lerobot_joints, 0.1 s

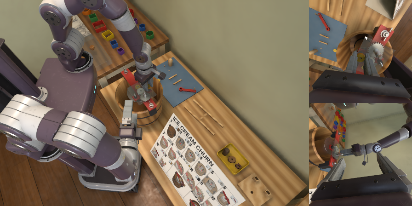R joints 14 29 44 103 -107 -91 93, 331 -36 391, -6 100 0, 0 0 100, 94. L joints -4 13 40 110 0 18 146, 359 168 264, 0 0 -100, -62 -79 0, 23. Torso joints 826. Base. Camera 504 -405 1078, -11 50 -86, 99 9 -8
{"right_j1.pos": 13.9, "right_j2.pos": 29.4, "right_j3.pos": 44.2, "right_j4.pos": 102.9, "right_j5.pos": -107.4, "right_j6.pos": -91.2, "right_j7.pos": 93.2, "right_grip.pos": 100, "left_j1.pos": -4.0, "left_j2.pos": 12.5, "left_j3.pos": 39.6, "left_j4.pos": 109.8, "left_j5.pos": -0.1, "left_j6.pos": 18.0, "left_j7.pos": 145.9, "left_grip.pos": 24, "t1.pos": 826.5, "forward.pos": 0.0, "left.pos": 0.0, "turn_left.pos": 0.0}

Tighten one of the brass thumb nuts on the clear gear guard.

{"right_j1.pos": 13.8, "right_j2.pos": 29.4, "right_j3.pos": 44.2, "right_j4.pos": 103.0, "right_j5.pos": -107.4, "right_j6.pos": -91.2, "right_j7.pos": 93.2, "right_grip.pos": 100, "left_j1.pos": -4.0, "left_j2.pos": 12.6, "left_j3.pos": 39.4, "left_j4.pos": 109.9, "left_j5.pos": -0.2, "left_j6.pos": 18.1, "left_j7.pos": 118.5, "left_grip.pos": 0, "t1.pos": 826.5, "forward.pos": 0.0, "left.pos": 0.0, "turn_left.pos": 0.0}
